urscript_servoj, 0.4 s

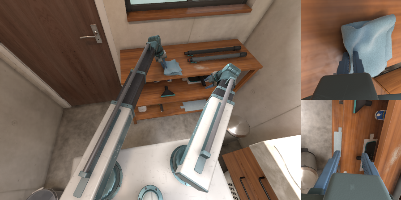R joints 40 40 40 17 -71 -133, 518 -483 894, 42 0 -91, 91 0 42, 44. L joints -25 168 180 20 -81 23, 730 -233 889, 0 -37 -93, 0 -93 37, 8. Torso joints 621. Camera 30 -12 1558, 53 -8 -85, -15 -99 0
servoj([0.7047, 0.040, 0.040, 0.2909, -1.2387, -2.3234]) # right
rq_move(114) # right
servoj([-0.4315, 0.168, 0.180, 0.3520, -1.4138, 0.4031]) # left
rq_move(231) # left
set_torso([0.621])

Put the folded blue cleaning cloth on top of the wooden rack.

servoj([-0.4151, 0.166, 0.178, 0.3787, -1.4155, 0.3857]) # left
rq_move(148) # left
